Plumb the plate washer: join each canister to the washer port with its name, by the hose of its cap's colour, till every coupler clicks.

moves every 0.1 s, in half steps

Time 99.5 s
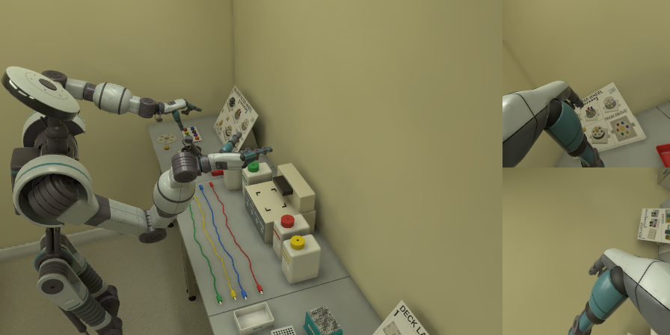C535 R499704575567487574574504433084t521486652i522625654m508554593e394811587 L413787772549582530432557454084t521514652i522375654m508445593e260722737

L457528522498496508500
L468518516
L478512510501498503500
L489508506
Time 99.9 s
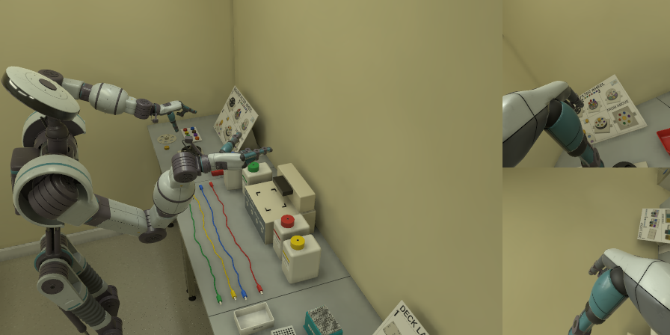C535 R499704575567487574574504433084t521486652i522625654m508554593e393811587 L406790775546584531431555453084t521514652i522375654m508445593e256720735

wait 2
L500500500
hold
R497498505t500502501i500501500e503502495
R491492520498496499500t500503501e508510477
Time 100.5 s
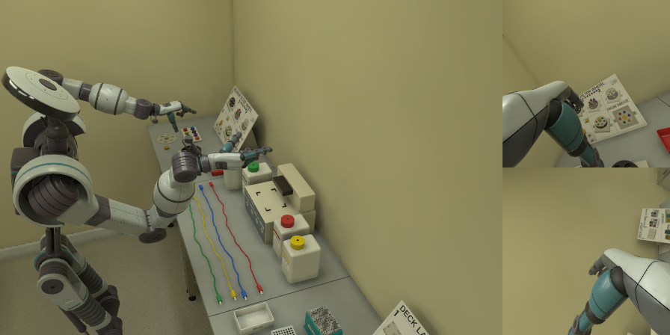C535 R498704576567487574574504433083t521486652i522626654m508554593e394811587 L406791775545584531431555453084t521514652i522375654m508445593e255720735

R483484541497490496500t500502500i499499500e518518456
R474472565495486496500t500502500i499500500e533522429
R466466583495482496500t500508502i500492502m500500498e549520408
R459462593494478495500t500504501i500497501m500500499e562508401
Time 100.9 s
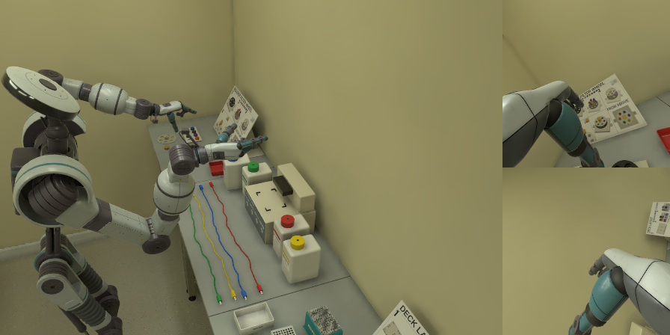C535 R493699588560488579580501439078t522491653i521624654m508554593e400815574 L406791775545584531431555453084t521514652i522375654m508445593e255720735

R457464597492478494500t500508502i500493502m500500499e571496401 L500500500
R457464597492478494500t500498499i500502499m500500501e579482402
R454468598491476496500t500501499i500499499e582468404
R453470597491476496500t500501499i500500499e585452407
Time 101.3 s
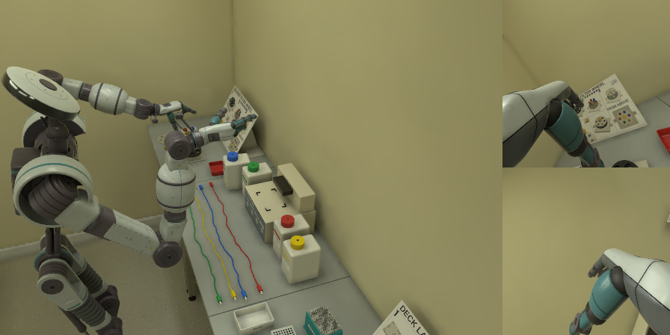C535 R484692609548490587587495452071t522495653i521617656m508554593e415812556 L406791775545584531431555453084t521514652i522375654m508445593e255720735

R451470596491476496500t500504500i500502499e586440414
R451476596489476495500t500504500i500504498e585428421
R448478597488478497500t500505500i500502498e586416430
R444484597486478496500t500502500i500501498e576414451
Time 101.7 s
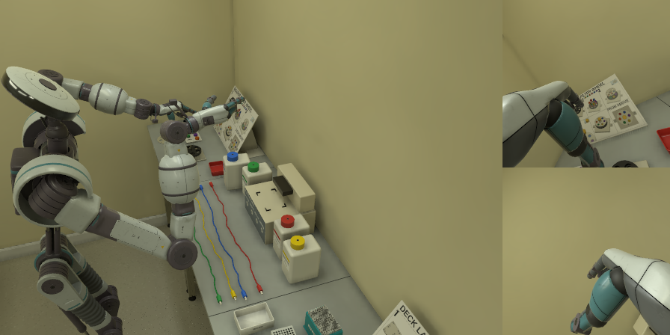C535 R473686630534495594593489465065t522500653i522615657m508554593e432798540 L406791775545584531431555453084t521514652i522375654m508445593e255720735

R441488594486478496500t500507501i500499500m500500498e558424481
R441494589486478498500t500501500i500506499m500500501e547430493
R440496587486480498500t500504500i500502499m500500501e533442513
R438504581486482498500i500497499m500500501e525450523
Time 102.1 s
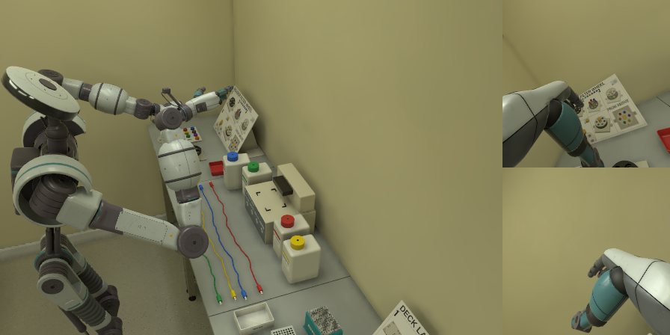C535 R460685649522503598597484479062t522504654i522618655m508554593e441784539 L406790775546584531431555453084t521514652i522375654m508445593e255720735

R435514582484482497500t500503499i500492499e530444516
R432518583482484496500t500503500i500491500e533436515
R431524582481484498500t499504500i500496500e531428514
R430532580481484498500t499505500i499496500e526432519
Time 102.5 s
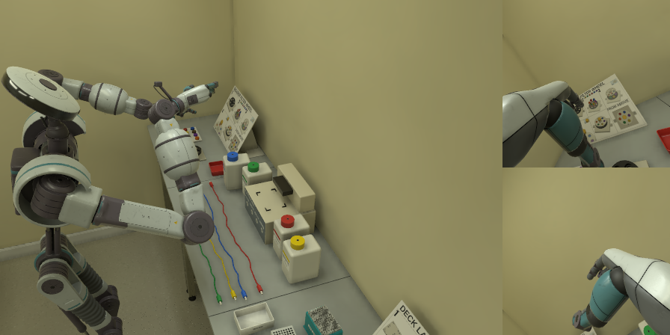C535 R446690666511515598598481492053t522508653i522609655m508554593e447772544 L406791775545584531431555453084t521514652i522375654m508445593e255720735

R431540576478484499500i500496500e526428516
R431550572477486498500t500503498e515448529
R434550566478488496500t500504495i500496496e502466543
R439558560477488498500t501504493i500496494e494486546
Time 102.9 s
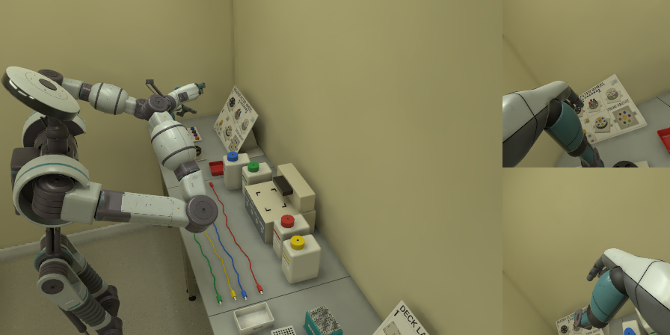C535 R432700681503529596598479504045t521514651i522604654m508554593e450762550 L406791775545584531431555453084t521514652i522375654m508445593e255720735

R442558554478490499500t501503494i501495492e492490545
R443566551477492498500t500502496i501496492e490492544
R444578549475492497500t501504492i501496492e488496545
R447586544473494496500t501505492i501497494e487500542
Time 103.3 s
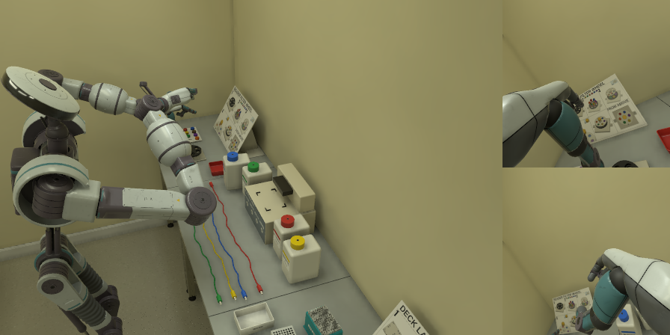C535 R420715692498545589597479513037t522518644i523597643m508554593e448761559 L406791775545584531431555453084t521514652i522375654m508445593e255720735

R451590539473496496500t501507497i501495500m500500498e487502538
R456596533473496496500t500501498i500499498m500500499e487504533
R462598524473498496500t501503494i501497494m500500501e486508529
R468596516475500497500m500500501e486510525
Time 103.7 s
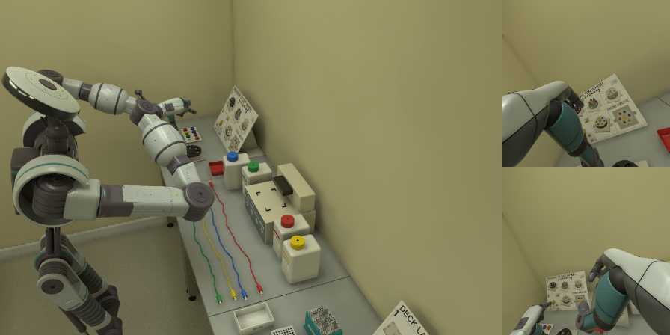C535 R411736699497561579596479519030t524523637i524593639m508554592e445762566 L406791775545584531431555453084t521514652i522375654m508445593e255720735

R475592511475500497500t501502496i501497497e489508519
R480598504473502496500t500502499i501496499e489512515
R486606498472502494500t500502500i501495500e490516513
R490608493472504494500t500502500e489516508
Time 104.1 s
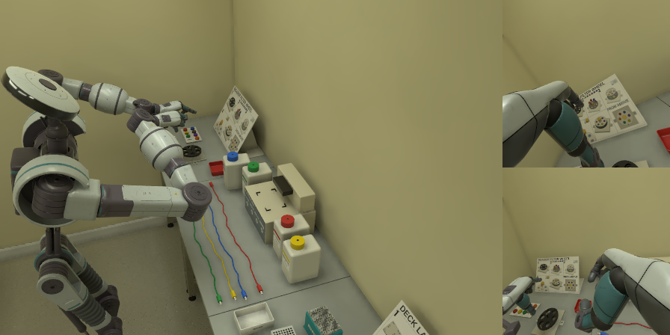C535 R406757700500574567595480522025t524526633i525588635m508554593e442765570 L406791775545584531431555453084t521514652i522375654m508445593e255720735

R497608488472506494500t500504500i500497500e491516505
R503604479473506492500t500505500e493514501
R506606474473506492500i500498500e495518497
R511598472475508493500t500502499i500496499m500500499e495518496
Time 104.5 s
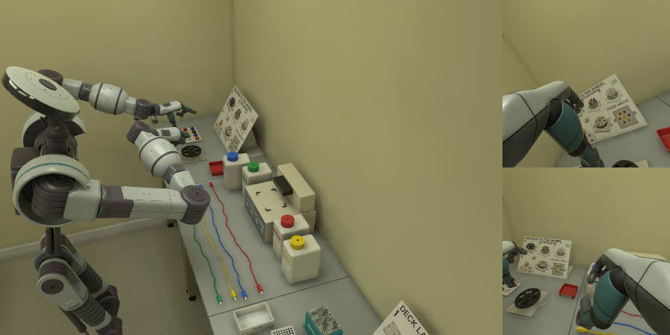C535 R407780695507585552595479522019t524531633i525585635m508554593e441769570 L406791775545584531431555453084t521514652i522375654m508445593e256720735

R515590472477508492500t500498500i500499500e494516493
R514596474477506492500t500501500m500500501e494518493
R512606479477506493500t500503499i500497499m500500499e490522498
R508610488478504494500t500499500i500501500m500499500e485526504
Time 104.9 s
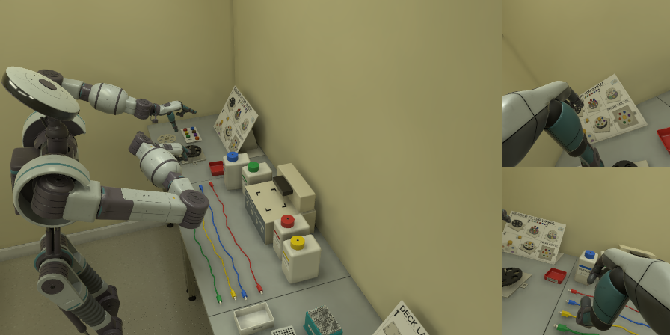C535 R410801689514592537595477520016t524532633i526583635m508554593e439773568 L406791775545584531431555453084t521514652i522375654m508445593e255720735

R505610498480502495500t500500501m500500501e482528509
R502612505481500498500t500500501i500502501m500500501e477530516
R496612514483500499500e473532520
R493602521485498500500e457556517
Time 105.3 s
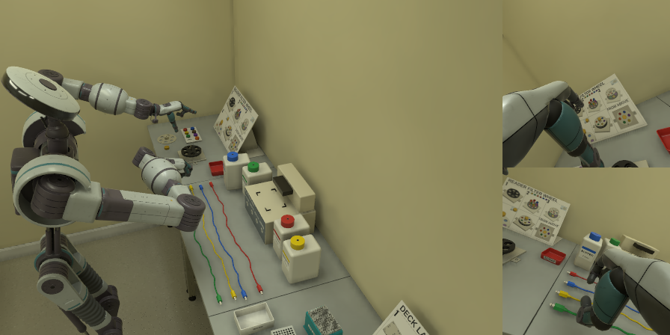C535 R411825690517596524595478523016t524533633i526584635m508554593e435779571 L406791775545584531431555453084t521514652i522375654m508445593e255720735

R492592523487496500500e442584506
R493570521491496500500e444584498
R495544515e458558496
R499520506e478528496
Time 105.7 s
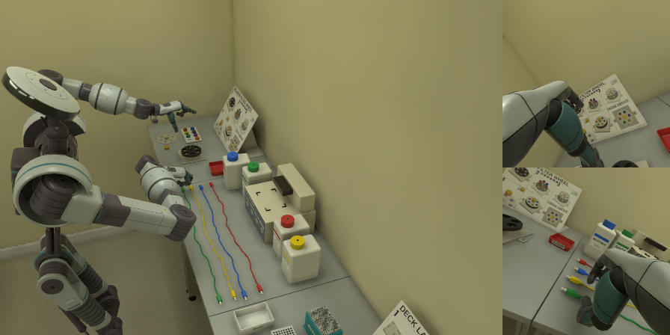C535 R410840693516597516594480526016t524533633i526584635m508554593e424794572 L406791775545584531431555453084t521514652i522375654m508445593e255720735

Re493510497
hold
hold
hold
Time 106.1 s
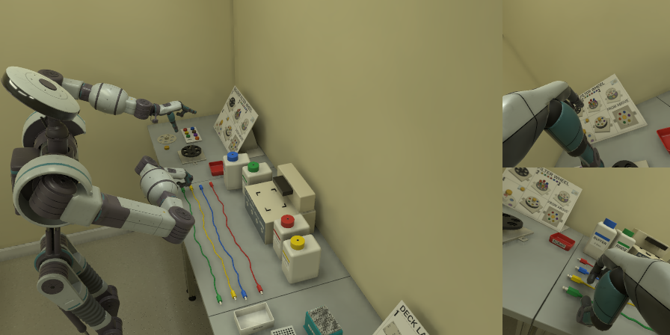C535 R410841694516597517594479526016t524533633i526584635m508554593e423795572 L406791775545584531431555453084t521514652i522375654m508445593e255720735

hold
hold
R500508509496500509500
R500520520493500521500
R499528526490502526500
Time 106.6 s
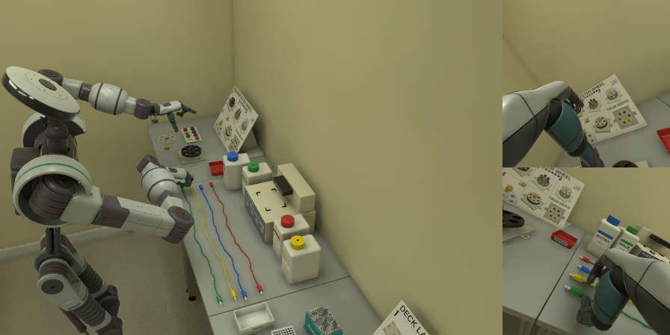C535 R409843695510598514595487526016t524533633i526584635m508554593e422796573 L406790775545584531431555453084t521514652i522375654m508445593e255720735

R497532525492502527500
R493528515494502517500
R488522503498502508500
R484516497e496506500
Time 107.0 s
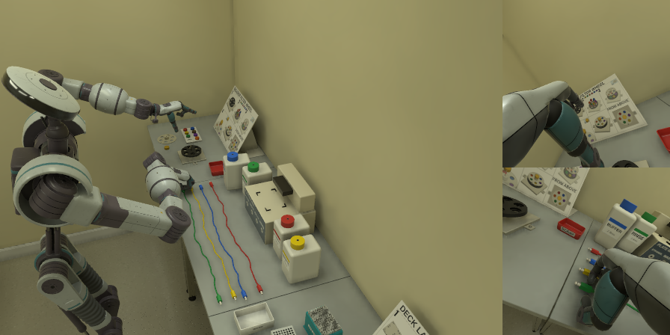C535 R407849698497599510597501525016t524533633i526584635m508554593e418799576 L406791775545584531431555453084t521514652i522375654m508445593e255720735

R486518496
R493512497
hold
hold
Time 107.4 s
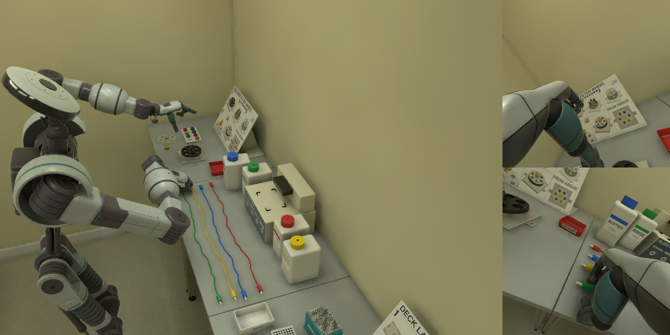C535 R406851698497599510597500525016t524533633i526584635m508554593e418799575 L406791775545584531431555453084t521514652i522375654m508445593e255720735

hold
R500502500
R500504500
R500506500
R500506500
hold
Ri499500501
R500506500
hold
Rt500502500i500499501
Rt500505500i501496501
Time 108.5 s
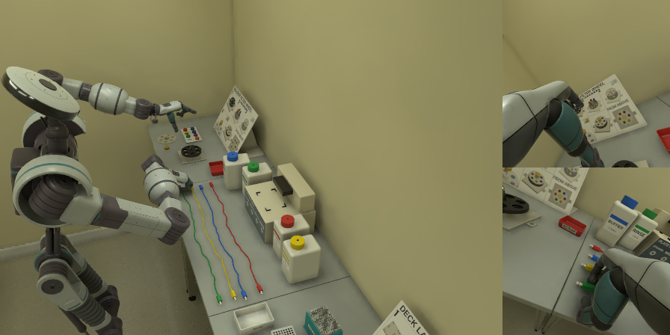C535 R406851698497599511597500525016t524533633i526584635m508554593e417800575 L406791775545584531431555453084t521514652i522375654m508445593e255720735

hold
Ri501496500
Ri500496500
Rt500501500i500496500
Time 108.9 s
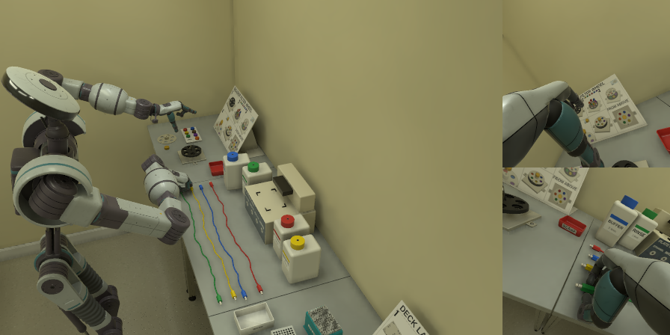C535 R406852698497599511597500525009t524538633i527579635m508554593e417800575 L406791775545584531431555453084t521514652i522375654m508445593e255720735

Rt500501501i500496501
Rt500502501i500496501
Rt500503501i500496501
Rt500501500i500501500
